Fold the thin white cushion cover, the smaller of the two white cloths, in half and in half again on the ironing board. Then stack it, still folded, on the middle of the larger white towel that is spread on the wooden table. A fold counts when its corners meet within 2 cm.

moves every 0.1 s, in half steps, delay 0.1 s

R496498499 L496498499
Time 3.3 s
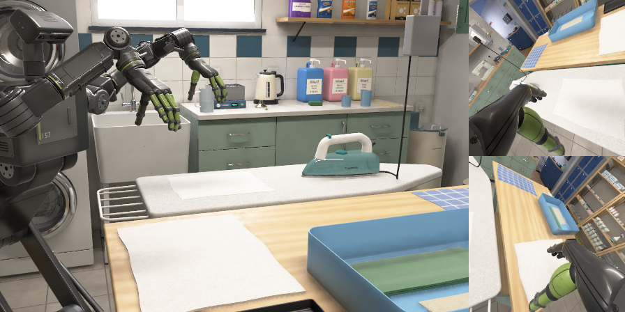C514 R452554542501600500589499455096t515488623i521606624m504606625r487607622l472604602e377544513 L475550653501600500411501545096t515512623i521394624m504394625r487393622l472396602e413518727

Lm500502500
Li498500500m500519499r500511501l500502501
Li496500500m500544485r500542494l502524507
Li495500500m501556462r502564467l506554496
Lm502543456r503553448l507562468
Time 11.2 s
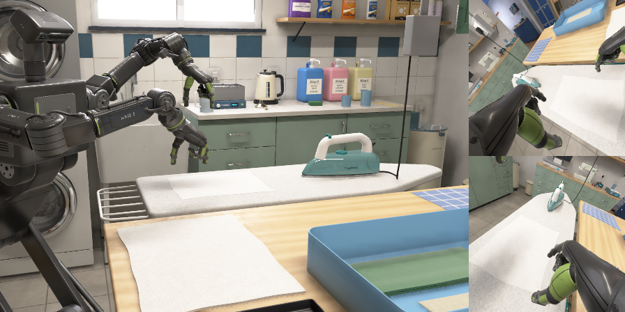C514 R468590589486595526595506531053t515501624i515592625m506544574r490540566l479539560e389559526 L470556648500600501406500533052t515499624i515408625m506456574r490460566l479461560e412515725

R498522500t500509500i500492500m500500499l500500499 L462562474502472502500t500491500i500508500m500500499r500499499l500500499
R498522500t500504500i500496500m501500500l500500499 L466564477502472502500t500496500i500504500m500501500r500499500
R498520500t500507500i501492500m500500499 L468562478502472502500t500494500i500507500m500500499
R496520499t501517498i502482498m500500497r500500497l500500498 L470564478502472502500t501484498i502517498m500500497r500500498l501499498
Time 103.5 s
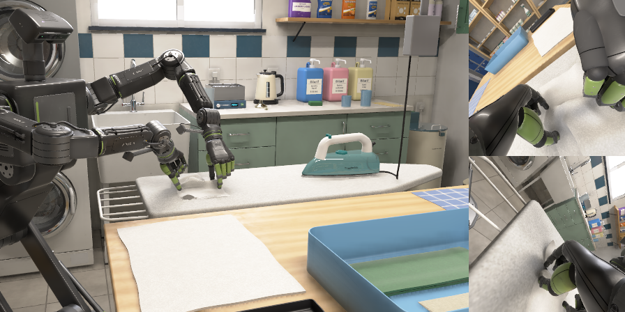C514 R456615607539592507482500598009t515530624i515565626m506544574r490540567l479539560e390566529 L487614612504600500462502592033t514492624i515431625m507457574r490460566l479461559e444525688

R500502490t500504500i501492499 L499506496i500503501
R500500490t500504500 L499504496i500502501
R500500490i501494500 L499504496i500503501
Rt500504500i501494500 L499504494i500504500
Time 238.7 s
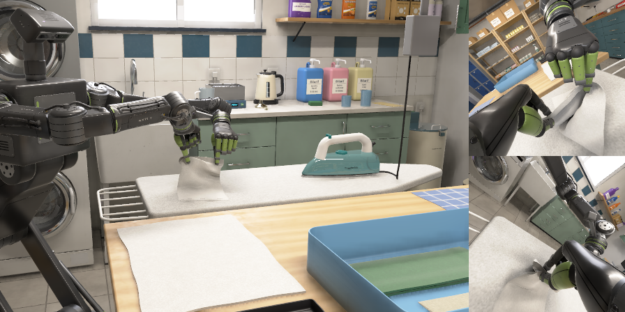C514 R464593610519598512495489599000t514537625i517550625m507545563r490543556l478542551e397556539 L488597617492595469476528593000t514466625i517453624m506455563r489457556l478458551e439569710

R499512482504498491500 L505506473530520504500
R498516479503498493500 L504510470528518503500
R499520475505498495500 L502514468526512503500
R499522473505500495500 L502518468522506500500
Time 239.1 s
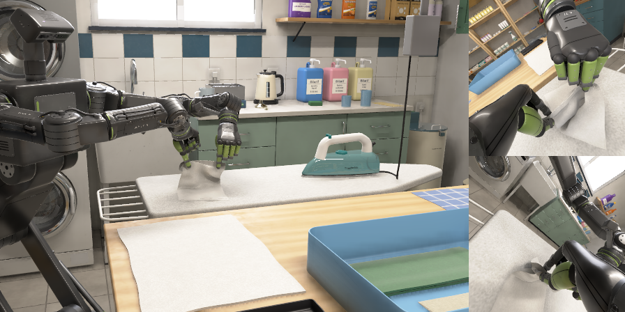C514 R464597606525596515492487599000t514537625i517550625m507545563r490543556l478542551e395559535 L489599612485599493489506599000t514466625i517453624m506455563r489457556l478458551e447566695

R500526469507502497500 L500520467520502500500
R498528469507500497500 L499522465518500499500
R498528467507500497500 L499522465518500499500
R500526469506500499500e490520490 L500522467516500501500
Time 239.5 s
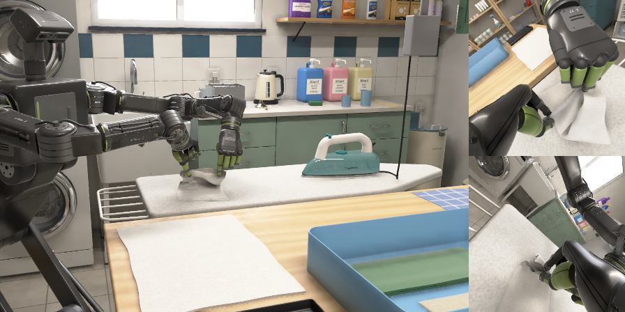C514 R465602600527594519492482598000t514537625i517550625m507545563r490543556l478542551e392565531 L490604605484598509492490599000t514466625i517453624m506455563r489457556l478458551e451564682

R499524471506500499500e493516493 L500520469512500500500
R499522473504500499500 L499516473510500500500
R498516477504500499500 L498512477508500500500
R499512482504500501500 L497510481506500499500
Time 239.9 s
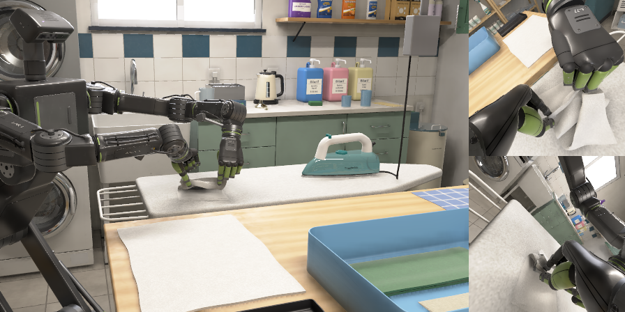C514 R466608594528593523492478597000t514537625i517550625m507545563r490543556l478542551e389569529 L491609599483597519492480598000t514466625i517453624m506455563r489457556l478458551e452564672

R499510484 L497508485504500499500
R498508487502500500500 L498506487504500499500
R498506491 L498504489
R497502495
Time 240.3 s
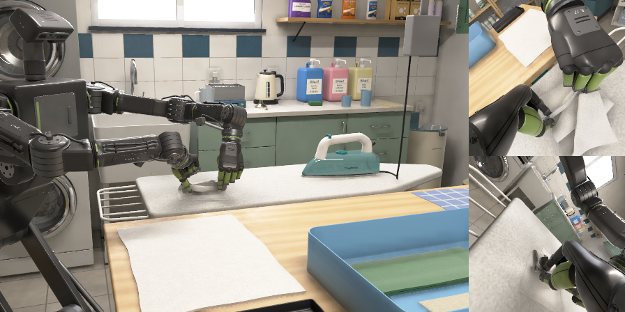C514 R466611591527593526492476597000t514537625i517550625m507545563r490543556l478542551e388572528 L491611596483596523492476597000t514466625i517453624m506455563r489457556l478458551e452564666

L496498499500500500500
hold
hold
hold
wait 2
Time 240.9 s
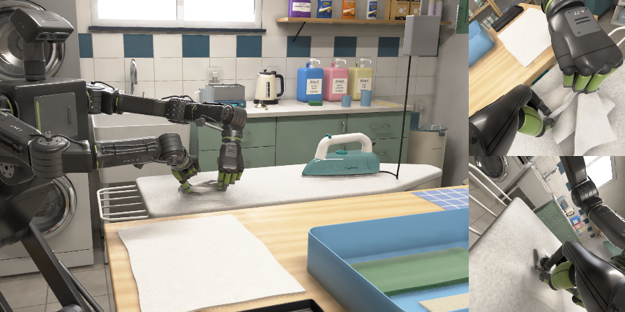C514 R466612590527593526492476597000t514537625i517550625m507545563r490543556l478542551e388572528 L491612595483596523492475597000t514466625i517453624m506455563r489457556l478458551e452564665

hold
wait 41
R497498493 L499498494
R498498487 L500498488
R497500483 L499498484
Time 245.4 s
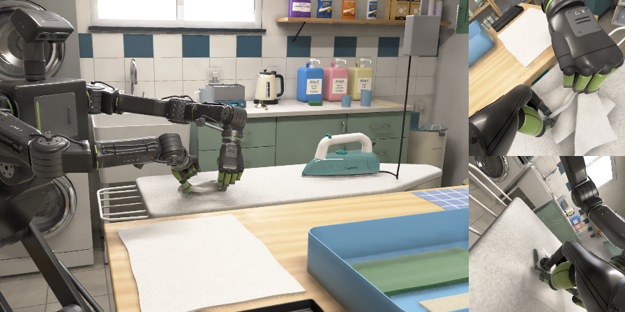C514 R466611590527593526492476597000t514537625i517550625m507545563r490543556l478542551e388572528 L491612595483596523492476597000t514466625i517453624m506455563r489457556l478458551e452564665

R497500481 L499500484
R497500483 L499500485
R499498485 L499498485
R498498489 L500498490
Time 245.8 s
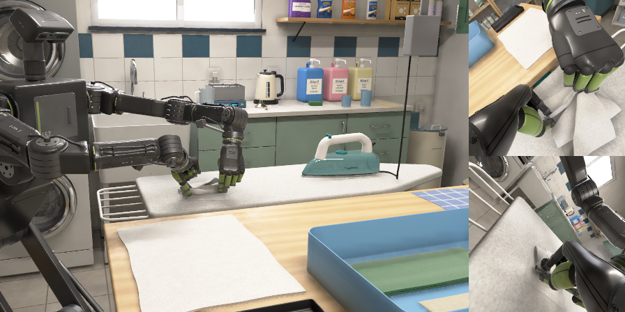C514 R466612586527593526492476597000t514537625i517550625m507545563r490543556l478542551e388572527 L491612591483596523492475597000t513466625i517453624m506455563r489457556l478458551e451564661

R498498491 L499498494498500500500t504478492i504519490
L498498500488500500500t503486495i502510495m500501503r500501502l500501501
L497496506476500497500t502501499i499491501m500501506r500501504l501501503e502516545
L497496506468500496500t502511500i498478501m500501510r501504507l501502507
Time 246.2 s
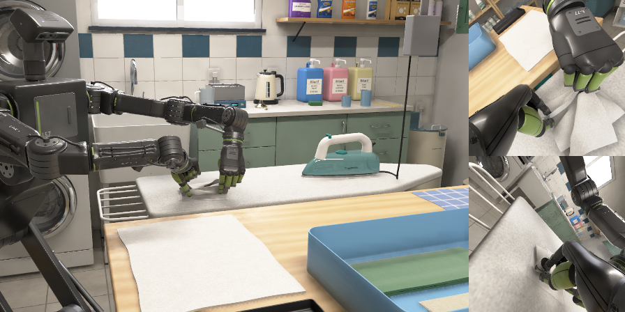C514 R466612585527593526492476597000t514537625i517550625m507545563r490543556l478542551e387572527 L492612590483597519492479597000t513465624i517452625m506455563r490457556l478459551e451565661

L498494502466500498500t502514500i498476500m500500509r500502508l501501505
L496494497468500498500i498482500m500501504
L496494497468500498500t499505500i499493500m500500502l500500502
L498494498472500499500t500501500i500499500
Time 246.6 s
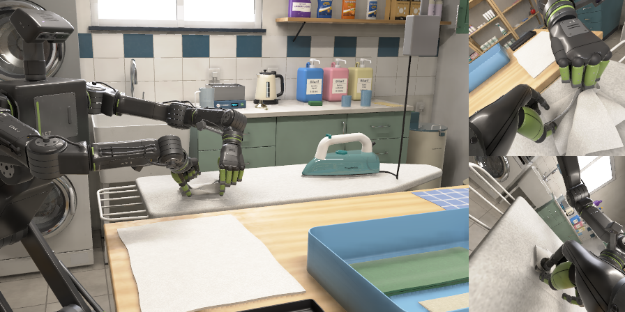C514 R466612585527593526492476597000t514537625i517550625m507545563r490543556l478542551e387572527 L492611589486599496492503600019t515477624i515429625m506456573r490460565l479460557e451570672

L498494498476500497500r500500501l500500502
L497494493486500499500i500501500
L496496491
L496496489
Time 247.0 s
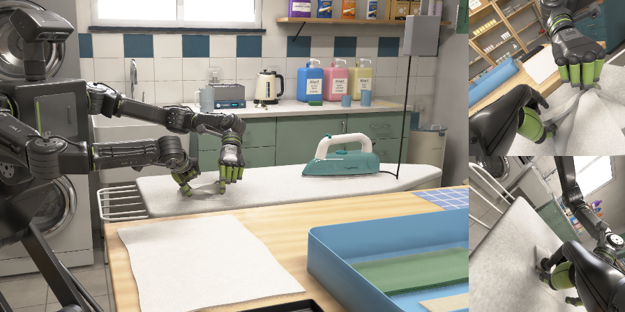C514 R466612585527593526492476597000t514537625i517550625m507545563r490543556l478542551e387572527 L492611588487597480492520598021t515478624i515428625m506457574r490460566l478460559e449575677

L498496491
hold
hold
hold
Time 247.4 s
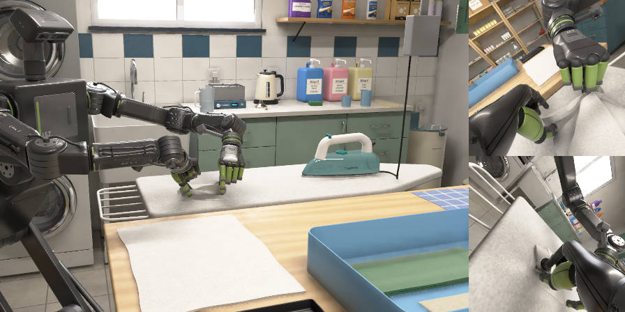C514 R466612585527593526492476597000t514537625i517550625m507545563r490543556l478542551e387572527 L492610586486597479492520598021t515478624i515428625m506457574r490460566l478460559e449575676

hold
L496486501498488498500
L491474504498476498500e499486538
L483466515498472498500
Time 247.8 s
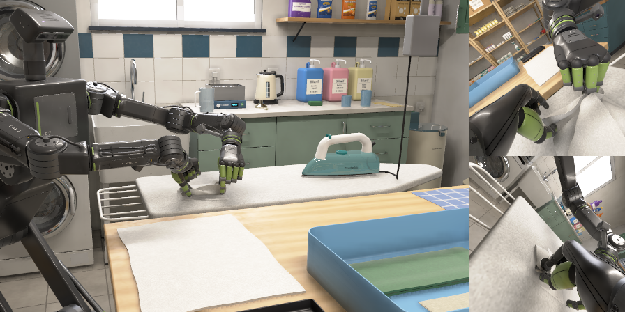C514 R467612585527593526492476597000t514537625i517550625m507545563r490543556l478542551e387572527 L492609586488597478489520597021t515478624i515428625m506457574r490460566l478460559e449575678

L477462524499470496500
L470468529499468496500
L466474530498468498500
L463480534498466498500
